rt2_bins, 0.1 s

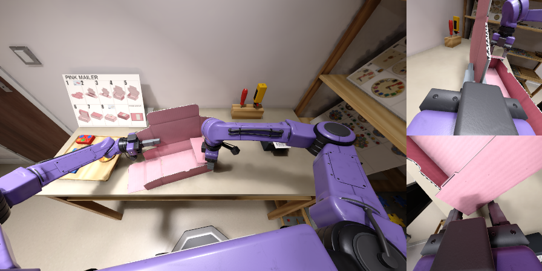R 427 -106 65, 0 -1 -100, 93 -36 1, 59. L 542 128 126, 6 -100 -3, -100 -6 -2, 7. Base. Camera 125 -13 617, 63 -11 -77, -17 -99 0

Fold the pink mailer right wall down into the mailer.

0 129 128 128 128 128 128 96 128 128 128 128 128 128 254 128 128 128
